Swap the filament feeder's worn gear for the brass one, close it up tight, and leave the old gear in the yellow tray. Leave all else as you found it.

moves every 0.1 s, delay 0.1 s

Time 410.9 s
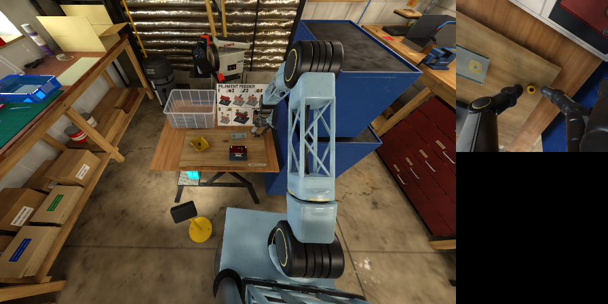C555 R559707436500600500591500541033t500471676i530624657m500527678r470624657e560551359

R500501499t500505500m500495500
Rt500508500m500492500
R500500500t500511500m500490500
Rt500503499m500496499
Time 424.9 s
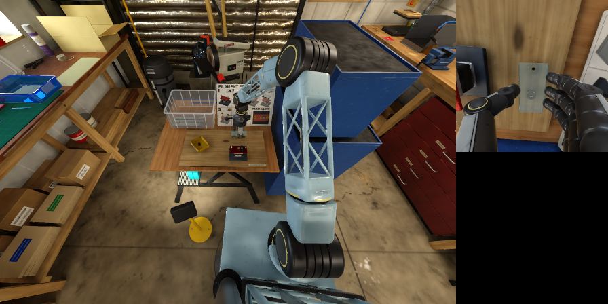C555 R523700434500600500495500600046t500465675i530534678m500535678r470535678e555549359

Ri500489498m500489498
R500499500t500518495
Rt500517496i500490498m500490498r500490498
hold
R500499500500497500500t500516496i500491498m500491498r500491498
R500492499500487500500
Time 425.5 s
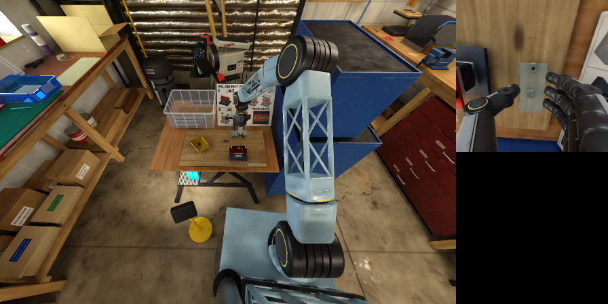C555 R523699434500600500495500600047t500465675i530534678m500534678r470534678e555549358

R500484498500476500500t500515496
R499479496500467501500
R499479493500460501500e524492492
R499480489500457500500e524492492
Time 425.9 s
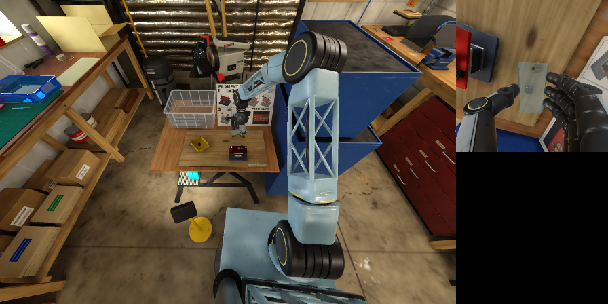C555 R523693434500600500464500593047t500464676i530534678m500534678r470534678e560546356

R498481486500457500500e522492491
R497484483499457500500e521492491
R498487481499457500500e521493491
R499489477500457500500e521492490
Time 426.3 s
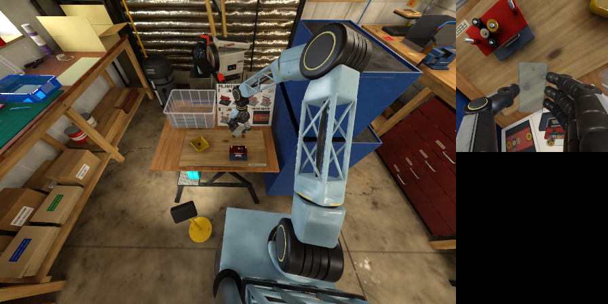C555 R522685428500600500415500552047t500464676i530534678m500534678r470534678e569542352

R499491473500457500500
R498492471499458500500
R497492471499458500500
R498492472499457500500
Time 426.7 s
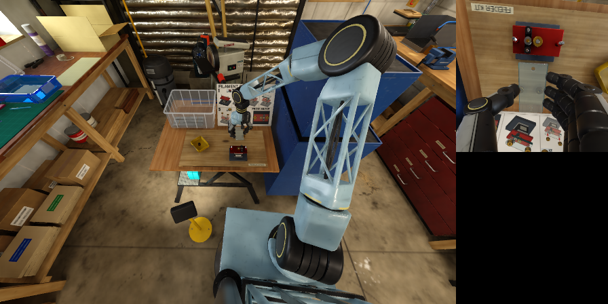C555 R521681417500600500400500490047t500464676i530534678m500534678r470534678e578539347

R498492472499457500500
R498493472499457500500e523499492
R498493473499457500500
R498496476499458501500
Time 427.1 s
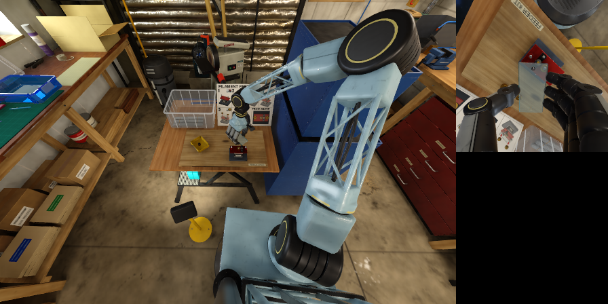C555 R520678405500600500427501432047t500464676i530534678m500534678r470534678e586536343

R498501480499458501500
R499507486500460500500
R499511491500465500500
R499512496499480500500
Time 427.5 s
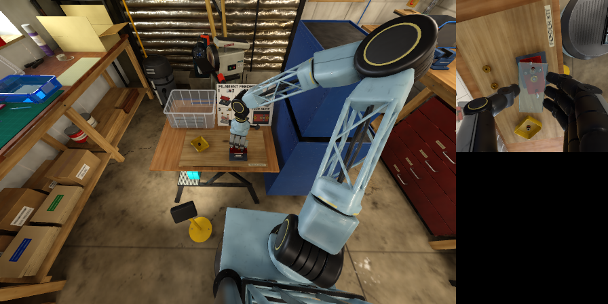C555 R520678396500600500481500402047t500464676i530534678m500534678r470534678e594539342

R500510499499494500500
R500505500
hold
hold
